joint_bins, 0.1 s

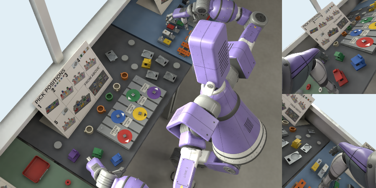R joints -9 80 46 120 78 -64 13, 442 -389 183, 0 0 -100, 98 18 0, 96, tips 15 -12 123, 23 106 124, 6 106 125, -10 40 66. L joints -41 68 67 105 100 -54 -32, 366 499 111, 0 0 -100, -94 34 0, 94, tips 15 9 124, 23 -98 126, 6 -102 125, -10 -40 66. Torso joints 395. Base. Camera 32 742 1623, 22 -40 -89, -85 -52 2

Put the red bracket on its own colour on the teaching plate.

128 128 128 128 128 128 128 255 128 128 128 128 128 128 128 128 128 128 128 128 128 128 124 127 128 132 127 190 128 126 128 128 130 128 128 131 128 128 128 128 128 128 128 128
